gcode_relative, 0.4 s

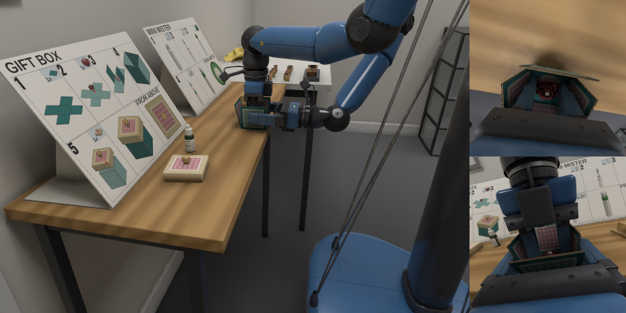R 438 -37 41, 100 1 3, 1 -100 0, 94. L 439 -38 14, 0 0 -100, 3 -100 0, 44. Base. Camera 276 847 354, 22 -86 -45, -97 -24 -2

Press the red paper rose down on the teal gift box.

T1 G91 G1 X10.9 Y-1.2 Z-2.1 A0.0 B1.1 C0.1 S94.0
T2 G91 G1 X0.0 Y0.0 Z0.0 A0.0 B0.0 C0.0 S43.8
